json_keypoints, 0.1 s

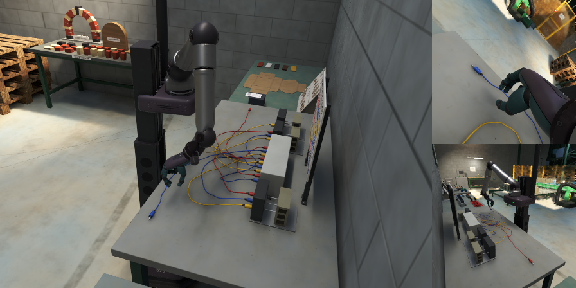R 130 -414 95, 0 0 -100, -100 -8 0, 24, tips 15 27 124, 24 66 125, 6 66 125, -10 40 66, -22 39 60. Base. Camera 379 -1368 855, -9 86 -51, 99 13 5
{"arm": {"points": [130.5, -414.0, 214.6, 152.2, -411.9, 94.5, 108.2, -415.4, 94.6], "thumb": [14.9, 27.3, 124.4], "index": [23.7, 66.4, 125.4], "middle": [6.4, 66.4, 125.3], "ring": [-9.6, 39.8, 66.3], "little": [-21.6, 39.1, 59.8]}, "base": [0.0, 0.0, 0.000]}

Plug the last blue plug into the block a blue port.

{"arm": {"points": [81.8, -476.0, 203.9, 103.7, -477.3, 83.9, 59.3, -473.9, 84.0], "thumb": [15.1, 27.5, 124.4], "index": [23.9, 66.4, 125.1], "middle": [6.6, 66.8, 125.4], "little": [-21.5, 39.1, 59.9]}, "base": [0.0, 0.1, 0.000]}
